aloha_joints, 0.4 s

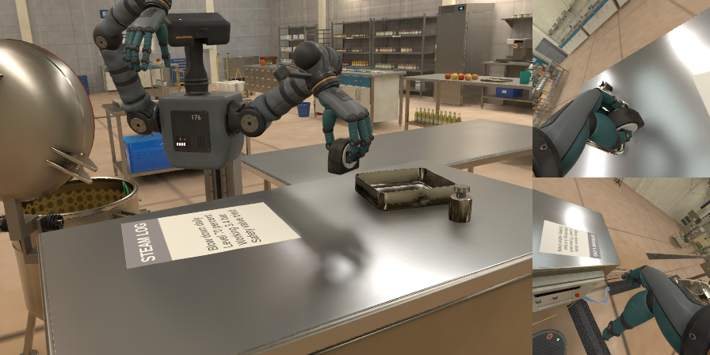R joints 156 9 -89 72 -63 104 -112, 323 32 1461, 0 0 -100, 100 0 0, 96, tips 15 -12 123, 21 106 124, 4 106 125, -13 107 122, -28 104 102. L joints -8 123 13 83 89 -79 65, 419 508 1275, 0 0 -100, -47 -88 0, 27, tips 15 -24 124, 21 -66 126, 4 -66 125, -13 -65 122, -28 -62 110. Torso joints 846. Camera 1368 670 1509, -91 -32 -28, -32 95 -4
[-0.142, 2.152, 0.219, 1.454, 1.558, -1.387, 1.130, 0.28, 0.015, -0.024, 0.124, 0.021, -0.066, 0.126, 0.004, -0.066, 0.125, -0.013, -0.065, 0.122, -0.028, -0.062, 0.110, 2.731, 0.150, -1.546, 1.263, -1.106, 1.810, -1.963, 1.00, 0.015, -0.012, 0.123, 0.021, 0.106, 0.124, 0.004, 0.106, 0.125, -0.013, 0.107, 0.122, -0.028, 0.104, 0.102, 0.846]

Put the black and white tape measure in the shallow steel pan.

[0.171, 1.918, 0.094, 1.273, 1.485, -1.373, 0.551, 0.12, 0.015, -0.046, 0.118, 0.020, -0.054, 0.122, 0.004, -0.060, 0.123, -0.012, -0.061, 0.121, -0.027, -0.063, 0.110, 2.729, 0.158, -1.548, 1.268, -1.107, 1.808, -1.965, 1.00, 0.015, -0.012, 0.123, 0.021, 0.106, 0.124, 0.004, 0.106, 0.125, -0.013, 0.107, 0.122, -0.028, 0.104, 0.102, 0.847]
